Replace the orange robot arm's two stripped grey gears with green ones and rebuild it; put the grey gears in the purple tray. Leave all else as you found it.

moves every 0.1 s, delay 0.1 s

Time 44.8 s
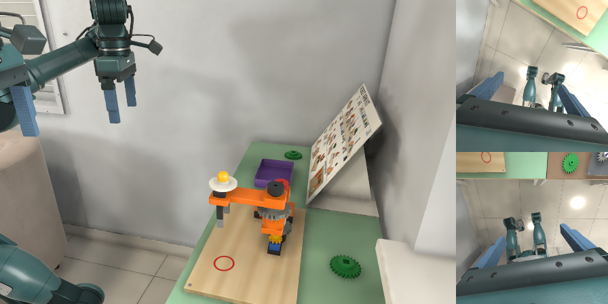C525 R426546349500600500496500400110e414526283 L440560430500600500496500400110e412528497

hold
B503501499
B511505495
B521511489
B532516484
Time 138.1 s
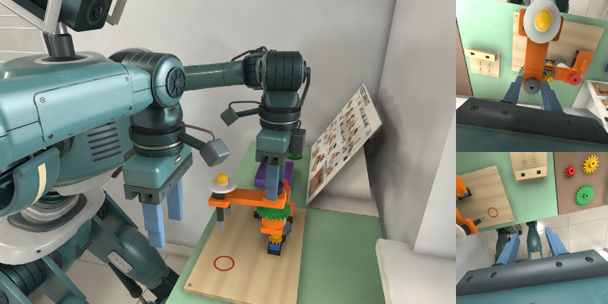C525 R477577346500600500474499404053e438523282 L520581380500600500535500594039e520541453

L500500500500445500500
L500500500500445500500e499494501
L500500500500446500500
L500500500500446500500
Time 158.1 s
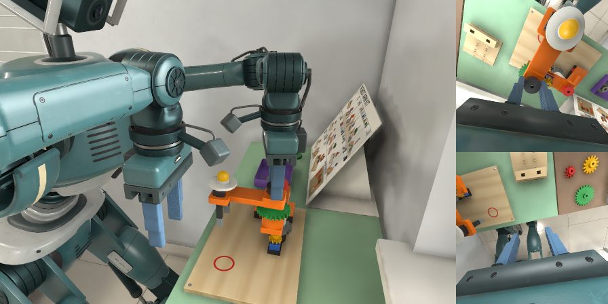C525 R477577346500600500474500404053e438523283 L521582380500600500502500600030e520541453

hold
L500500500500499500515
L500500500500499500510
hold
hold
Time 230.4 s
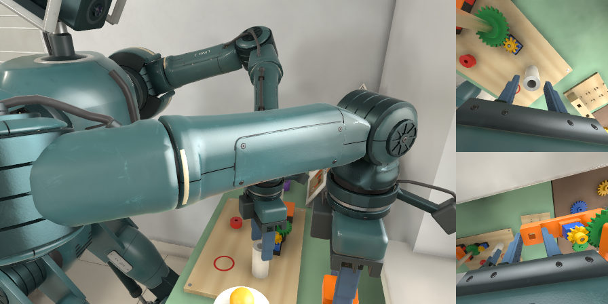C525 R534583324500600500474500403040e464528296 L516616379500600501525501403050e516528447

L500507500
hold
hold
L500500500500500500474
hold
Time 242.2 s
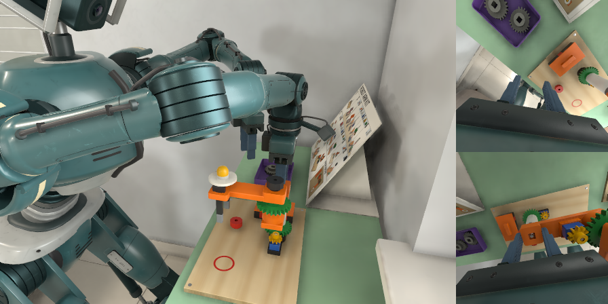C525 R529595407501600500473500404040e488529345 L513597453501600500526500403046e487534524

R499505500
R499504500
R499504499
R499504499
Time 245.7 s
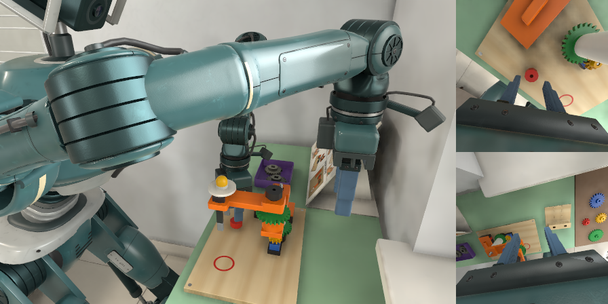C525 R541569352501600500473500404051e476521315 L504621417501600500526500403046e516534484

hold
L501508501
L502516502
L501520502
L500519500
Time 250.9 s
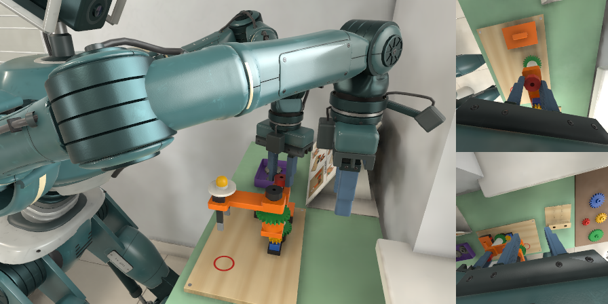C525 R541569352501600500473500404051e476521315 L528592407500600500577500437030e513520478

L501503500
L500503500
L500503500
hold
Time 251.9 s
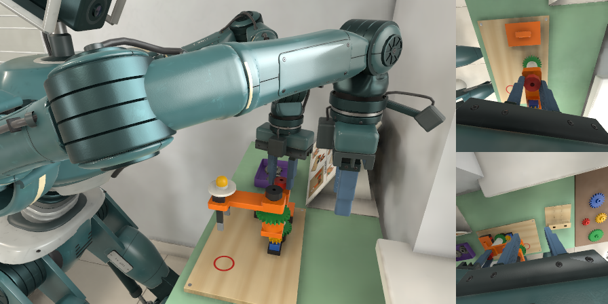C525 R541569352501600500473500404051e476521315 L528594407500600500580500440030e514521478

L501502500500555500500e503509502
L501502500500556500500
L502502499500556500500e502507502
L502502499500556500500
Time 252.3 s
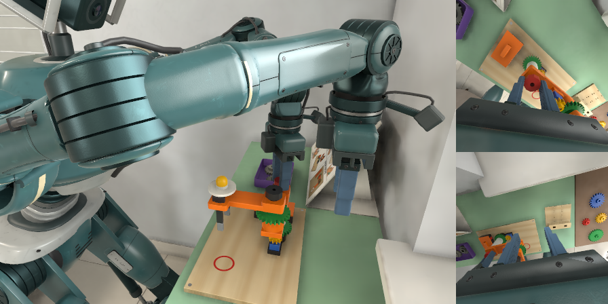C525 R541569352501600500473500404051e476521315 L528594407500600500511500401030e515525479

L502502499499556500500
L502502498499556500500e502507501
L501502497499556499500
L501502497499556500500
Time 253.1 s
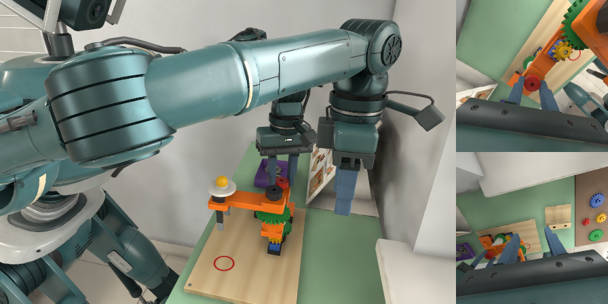C525 R541569352501600500473500404051e476521315 L528594408500600501401500485030e516531481

L499503496499556500500e502508500
L499503496499556501500e502508500
L498503496499556501500e502508499
L498503496499556501500e501506501
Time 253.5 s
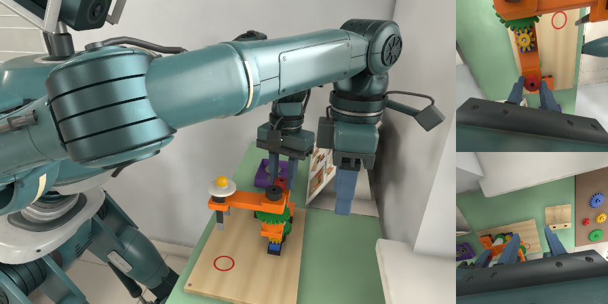C525 R541569352501600500473500404051e476521315 L529594408500600500421500561030e517533481

L498502497499556501500e501506500
L498502497499556501500
L497502498499557501500
L497502498499557501500e501505500
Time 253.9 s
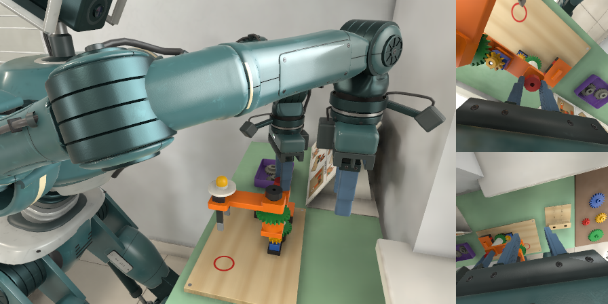C525 R541569352501600500473500404051e476521315 L529594407500600500500500600030e517535481

L497502498500556501500
L497502499500556501500
L498502499500552501500e501506500
L498502500500533501500
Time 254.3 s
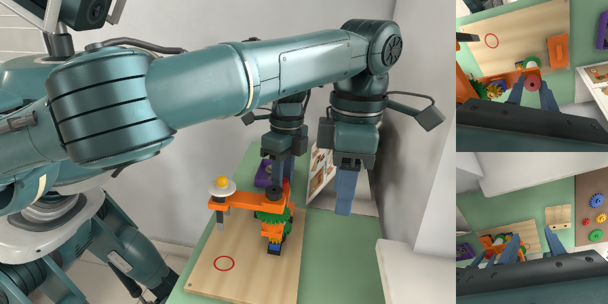C525 R541569352501600500473500404051e476521315 L529594407500600500573500568030e518538481

L498502500500513501514
L498502500500503501508
hold
L500500500
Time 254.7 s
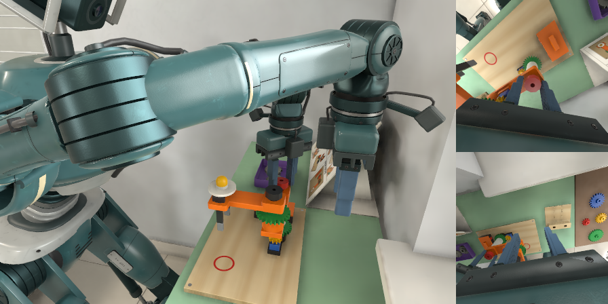C525 R541569352501600500473500404051e476521315 L529595407500600500590500544038e518539481

L500500500500497500500
L501500500500479500500
L501500500500459500500e499495501
L500500501500449500500
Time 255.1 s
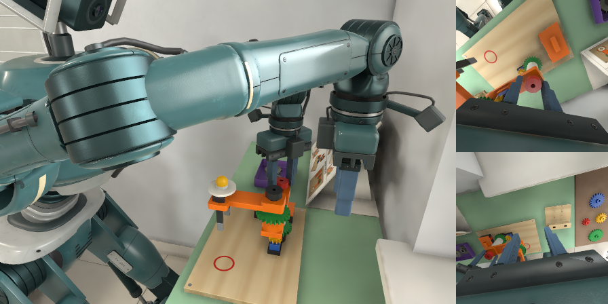C525 R541569352501600500473500404051e476521315 L529595407500600500584500555038e518539481

L500499501500448500500
L500499501500448500500e499495500
L500500501500448500500
L500500500500448501500e499494500
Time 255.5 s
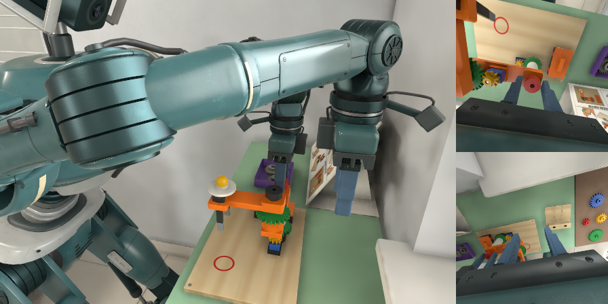C525 R541569352501600500473500404051e476521315 L529595407500600499532501595038e517537481

L500500500500448501500
L500499501501448500500
L500499501501448500500e499494500
L500499501500448500500
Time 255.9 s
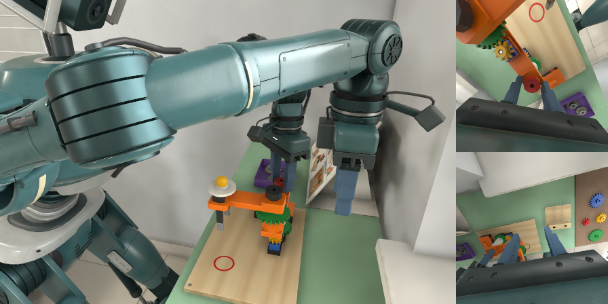C525 R541569352501600500473500404051e476521315 L529595407499600499457500590038e517535481

L500500500500448500500
L500501500500447500500e499495498
L500501499500448500500
L500500499500448500500e498491499
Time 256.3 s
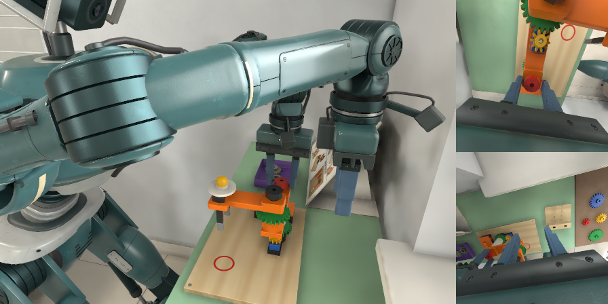C525 R541569352501600500473500404051e476521315 L528594407500600500406500535038e517532481

L500500500500448500500
L500499500500448500500
L500500500500448500500e499494498
L500500500500448500500
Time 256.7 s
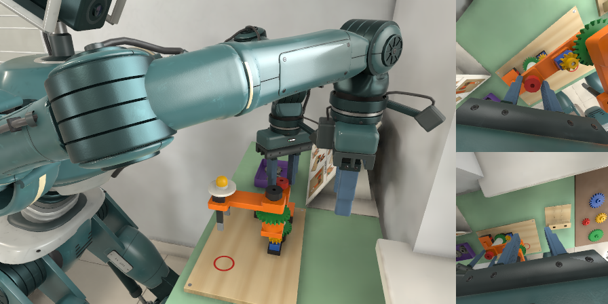C525 R541569352501600500473500404051e476521315 L529594407500600500413500450038e516530481

L500500500500448500500e498492498
L500500500500448501500
L501499500500448500500
L500499500500448500500e497491499
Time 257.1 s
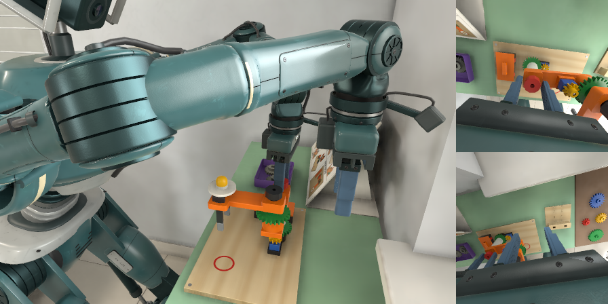C525 R541569352501600500473500404051e476521315 L529595407500600500463500407038e515527480

L499500500500448500500
L500500500500448500500
L500500501500452500500e497491499
L500500501500469500500
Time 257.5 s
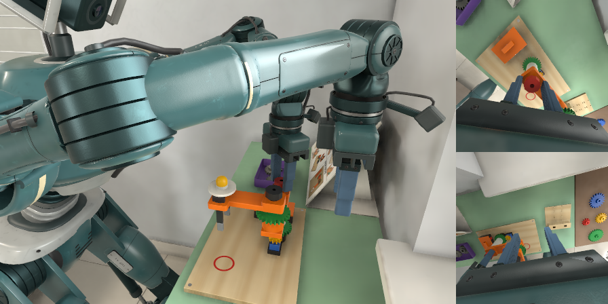C525 R541569352501600500473500404051e476521315 L529594407500600500547500412038e514523479

hold
hold
L500500500500500500483
hold
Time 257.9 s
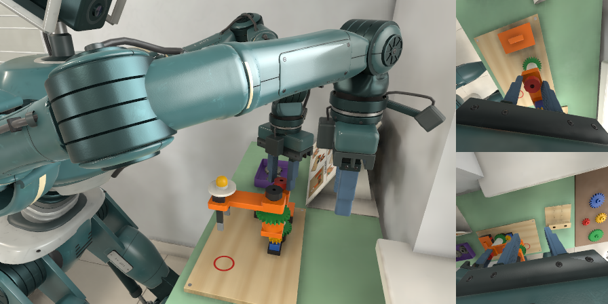C525 R541569352501600500473500404051e476521315 L529594407500600500569500428038e514522479

hold
hold
hold
hold
L500500500500522500500
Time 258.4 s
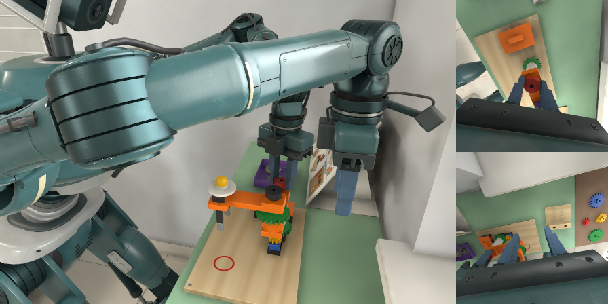C525 R541569352501600500473500404051e476521315 L529594407500600500570500428030e514522479

L500500500500543500500
L499500500500551500500e502507503
L499501500500552500500
L499501500500552500500
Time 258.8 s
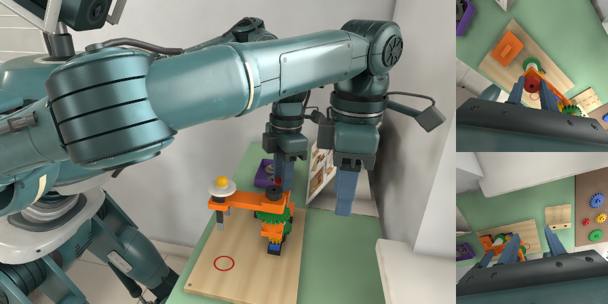C525 R541569352501600500473500404051e476521315 L529594407500600500517500402030e514524479

L499500501500552500500e502508503
L499501501500553501500
L499501501500553501500e501505502
L499501501500552500500
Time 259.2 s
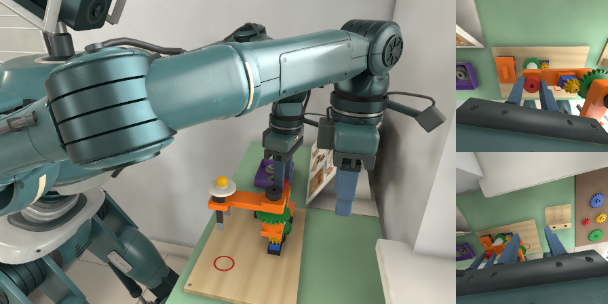C525 R541569352501600500473500404051e476521315 L529594407500600500443500418030e516528480

L499501501500552500500
L499501502500552500500
L500501502500552500500e501505501
L500501502501552500500
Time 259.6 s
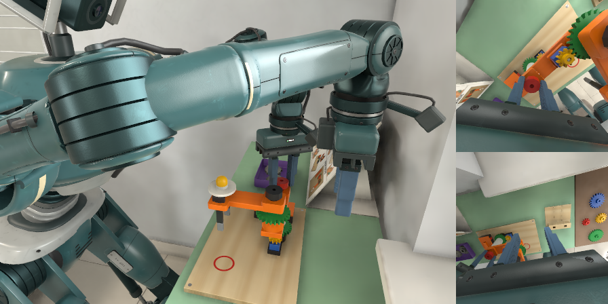C525 R541569352501600500473500404051e476521315 L529594407500600499402500481030e516531481

L500501502501552500500
L500501502500552500500e501505501
L501501502500552500500
L501500502500552500500
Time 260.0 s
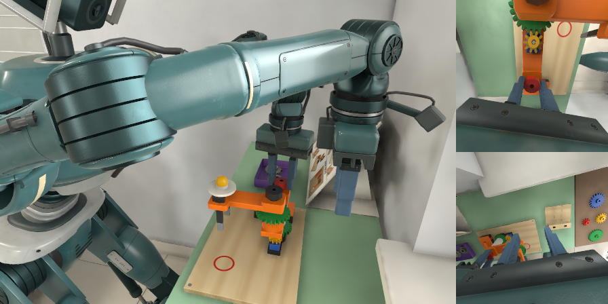C525 R541569352501600500473500404051e476521315 L528594407500600499411500546030e517533481

L501500502500552499500e500503501
L501500502500552499500
L502500501500552499500
L502500501500552499500
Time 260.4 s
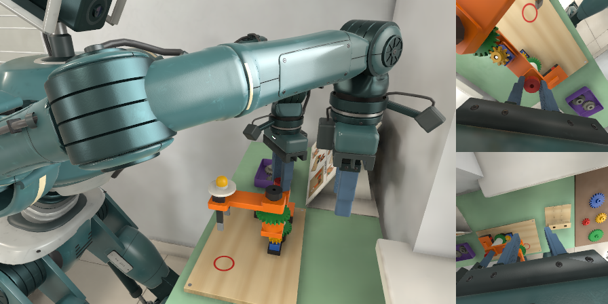C525 R541569352501600500473500404051e476521315 L528595407499600500478500598030e517535481

L502500501500552500500e501504500
L502500501499552500500
L502500500499552500500e500502502
L502500500499551500500
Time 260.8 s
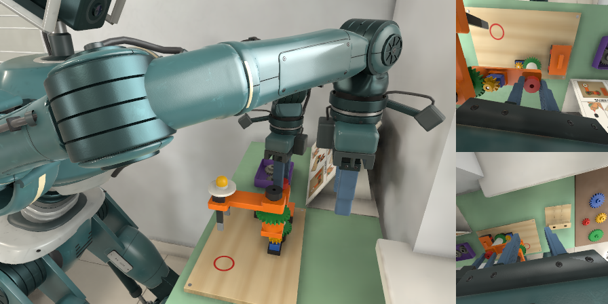C525 R541569352501600500473500404051e476521315 L528595407499600500545500590030e517537481

L502500500499548500500
L501500500499531500500
L501500500499511500515
L501500500499501500509
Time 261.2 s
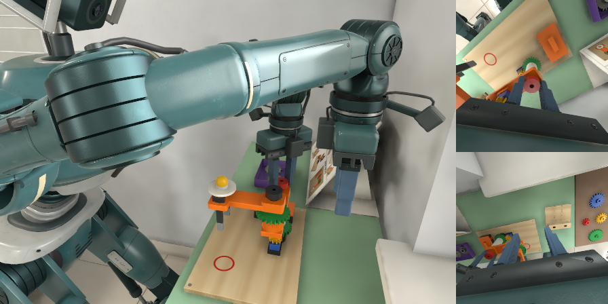C525 R541569352501600500473500404051e476521315 L529595407500600501589500545030e518539481

hold
hold
L500500500500497500500
L500500500500479500500e499495500
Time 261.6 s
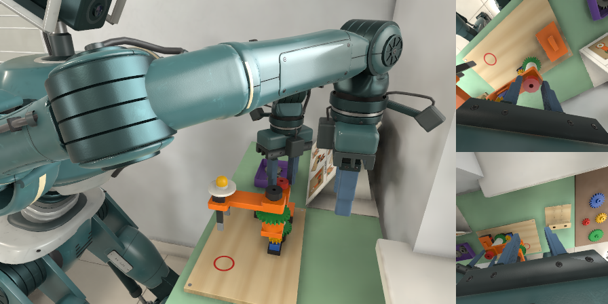C525 R541569352501600500473500404051e476521315 L529595408500600500590500544039e518539482

L500500500500459500500
L500500500500449500500
L500500500500448500500e500496498
L500500500500448500500
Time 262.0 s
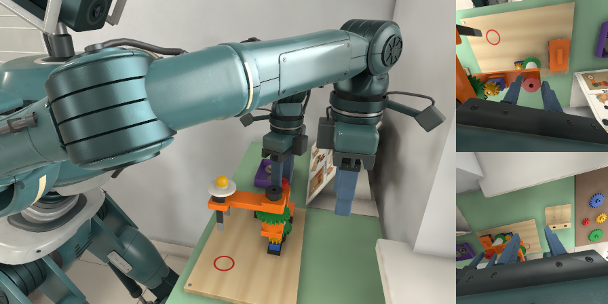C525 R541569352501600500473500404051e476521315 L529595408500600500549500587039e517538482

L500500499500448500500e499493499
L500500500500448501500
L500500500500448500500
L500500500500448500500
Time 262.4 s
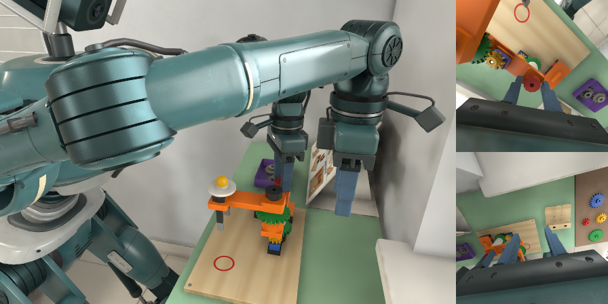C525 R541569352501600500473500404051e476521315 L529595407499600499475500597039e517535482

L500500500500448500500e499493498
L500500500500448501500
L500500499500448500500
L500500500500448500500e499494498
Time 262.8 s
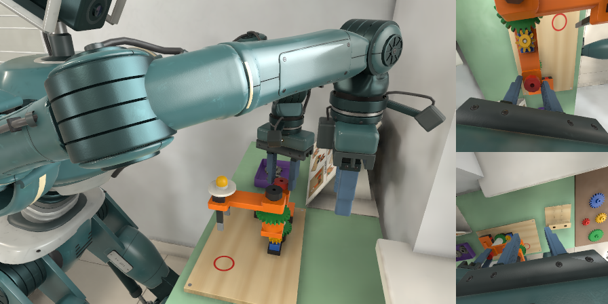C525 R541569352501600500473500404051e476521315 L529595407500600499415500552039e517533481

L500499500500448500500
L500499500500448500500
L500500500500448501500e499494498
L500500500500448501500
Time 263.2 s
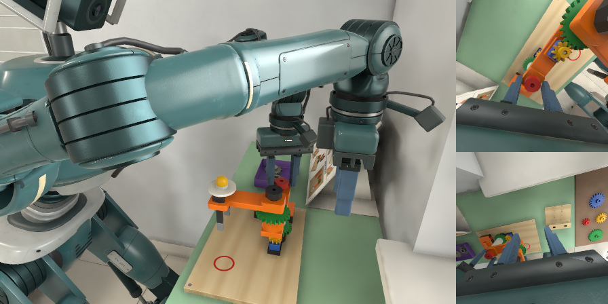C525 R541569352501600500473500404051e476521315 L529594407500600500401500487039e516531481

L500500500500448500500
L500501500500447500500e498493498
L500501500500447500500
L500500500500448500500
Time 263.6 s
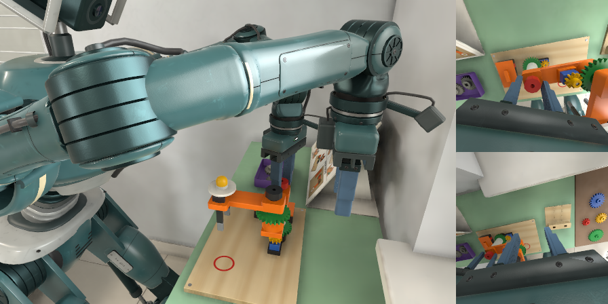C525 R541569352501600500473500404051e476521315 L529595407500600500446500416039e516528480

L500500500500448500500e498492498
L500500500500448500500
L500500500500448500500
L500500500500448501500e498492498
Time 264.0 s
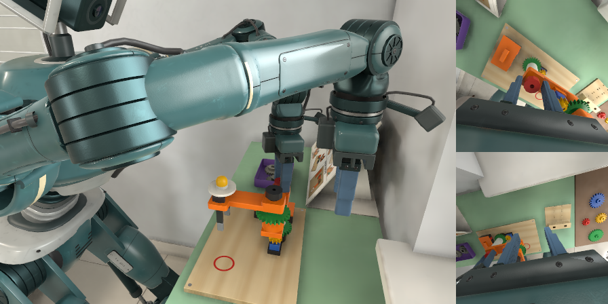C525 R541569352501600500473500404051e476521315 L529595407500600500520500402039e515525480

L500500500500452500500
L500500500500469500500
hold
hold
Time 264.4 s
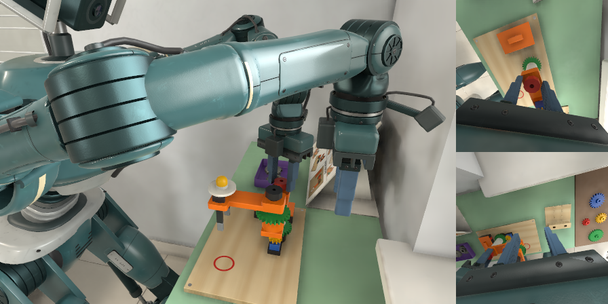C525 R541569352501600500473500404051e476521315 L529595407500600500569500428039e514523479

L500500501500500500483
hold
L500500500
hold
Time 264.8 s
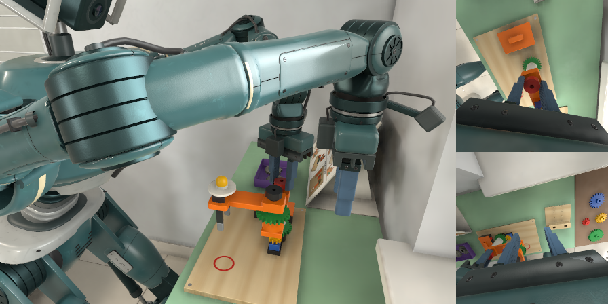C525 R541569352501600500473500404051e476521315 L529595407500600500570500428031e514523479

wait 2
L500500500500522500500
L500500500500543500500e501504502
L500500500500551500500
L500500500500552500500
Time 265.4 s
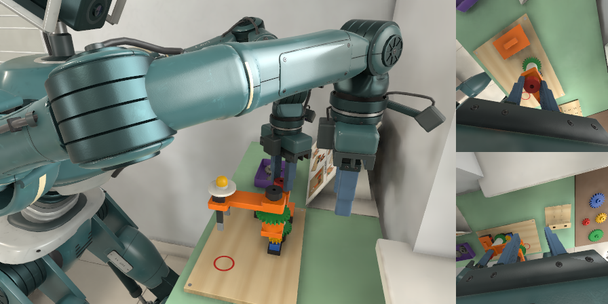C525 R541569352501600500473500404051e476521315 L529595407500600500552500415031e514524479

L500500500500552500500e502508502
L500500500500552500500
L500500500500552500500e502507502
L500500500499552500500
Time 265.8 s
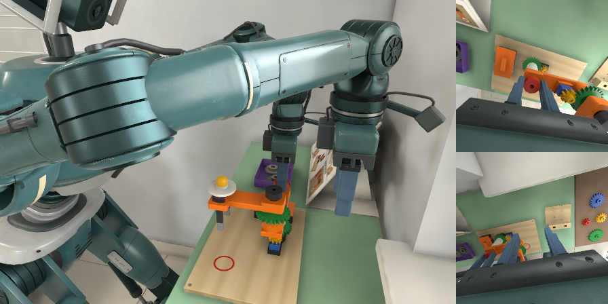C525 R541569352501600500473500404051e476521315 L529595407500600500469500405031e515527480

L500500501499552500500e501505502
L500501501500552500500
L500501501500552500500
L500501501500552500500e501506502
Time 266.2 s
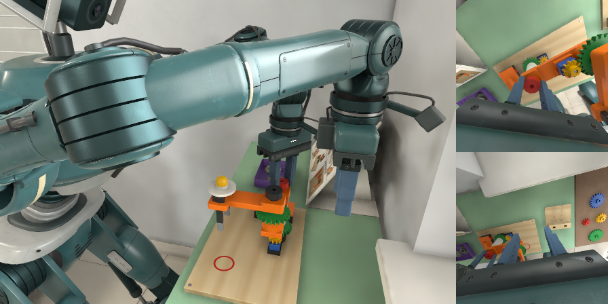C525 R541569352501600500473500404051e476521315 L529595407500600500416500445031e516530480

L500501501500552500500
L501501502500552500500
L501500502500552500500e500503503
L501500502500552500500
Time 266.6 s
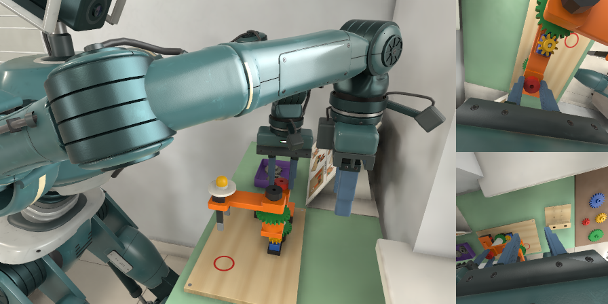C525 R541569352501600500473500404051e476521315 L528595407500600500402500519031e517533481

L501500502500552500500
L501500502500552500500e501505501
L501500502500552500500
L501500501500552500500
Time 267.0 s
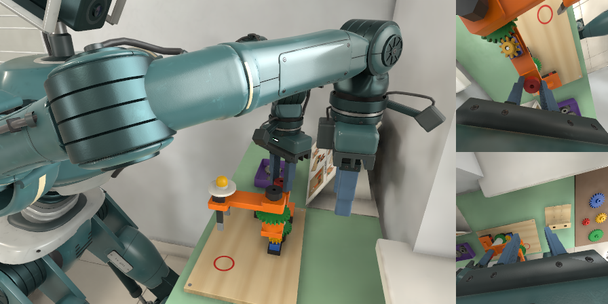C525 R541569352501600500473500404051e476521315 L528595407500600500443500582031e517535481

L501500501500552500500e500503501
L501500501500552500500
L501500501500552500500
L502500500500552500500e501504500
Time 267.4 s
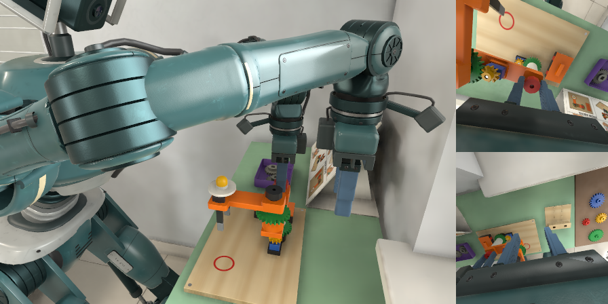C525 R541569352501600500473500404051e476521315 L528595407499600500526500597031e517537481

L501500500500552500500
L501500500499549500500
L501500500499531500500e500501500
L501500499499511500514
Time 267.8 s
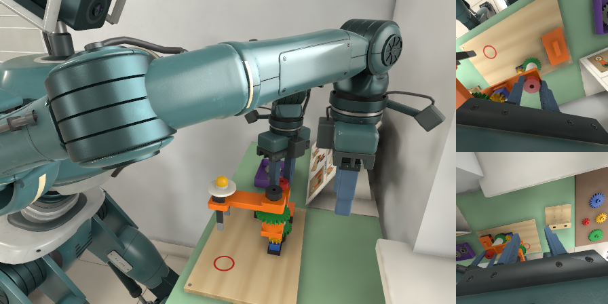C525 R541569352501600500473500404051e476521315 L529595407499600500585500552031e518539482

L501500499499501500508
hold
L500500500500500500500
L499500500500496500500
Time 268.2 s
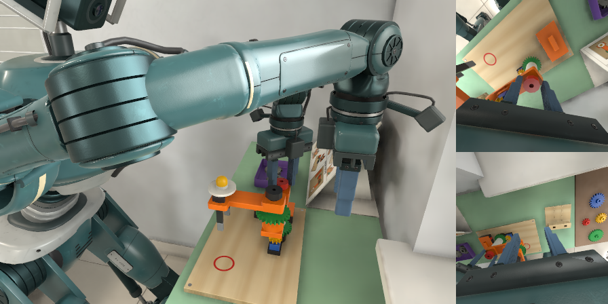C525 R541569352501600500473500404051e476521315 L529595407500600500590500544039e518539482

L500500500500477500500
L500500500500458500500
L500500500500448500500e499494499
L499500500500445500500
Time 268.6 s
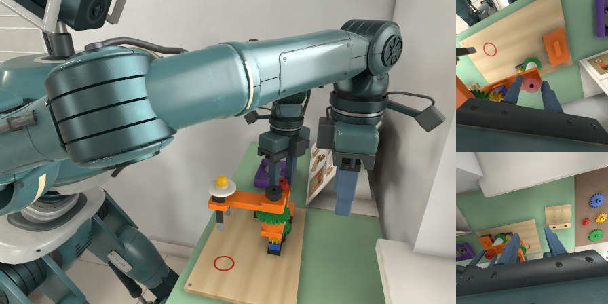C525 R541569352501600500473500404051e476521314 L529595407500600500572500570039e518539482

L500500500500446500500
L500500500500446501500e499494500
L500500500500446501500
L500499499500446500500
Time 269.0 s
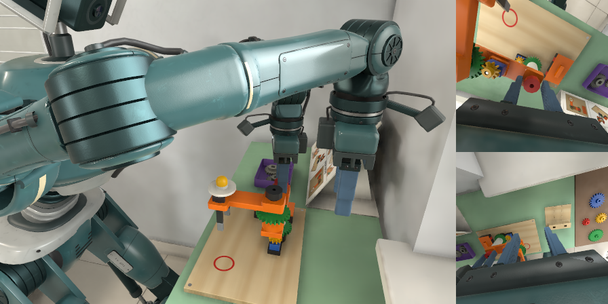C525 R541569352501600500473500404051e476521315 L529595407499600499499501600039e517536482

L500500500501445500500e500496498
L500500500501445500500
L500500500500445500500e499494498
L500500500500446500500
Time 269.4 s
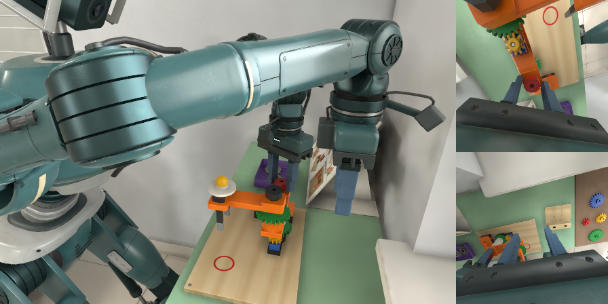C525 R541569352501600500473500404051e476521315 L529595407500600500434500575039e517534481

L501500500500446500500e499494498
L501500500500446500500
L500500500500445500500e498491499
L499500500500446500500
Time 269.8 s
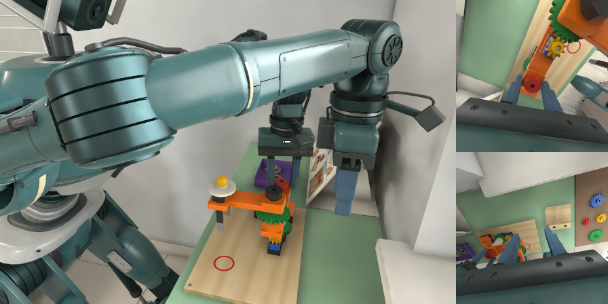C525 R541569352501600500473500404051e476521315 L529595407500600500400500494039e516532481

L499500500500446500500
L500500500500446500500e499495498
L501500500500446500500
L500500500500446500500e498492499
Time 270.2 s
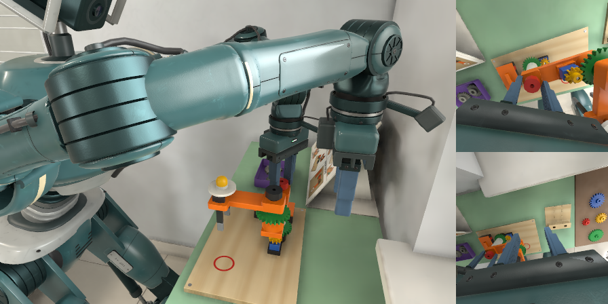C525 R541569352501600500473500404051e476521315 L529595407500600500435500424039e516529480

L500500500500445500500
L500500500500445500500e497490499
L500500500500446500500
L499500500500446500500
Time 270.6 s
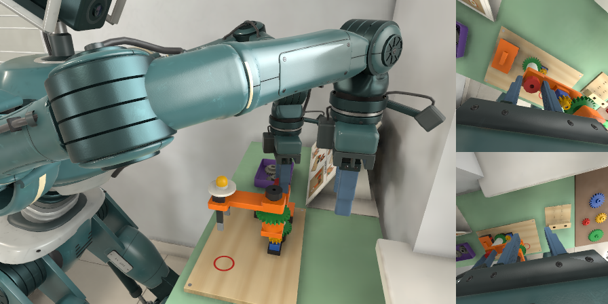C525 R541569352501600500473500404051e476521315 L529595407500600500510500401039e515526479

L500500500500446500500e497491500
L500500500500445500500
L500499500500445500500
L500499501500449500500e497491498
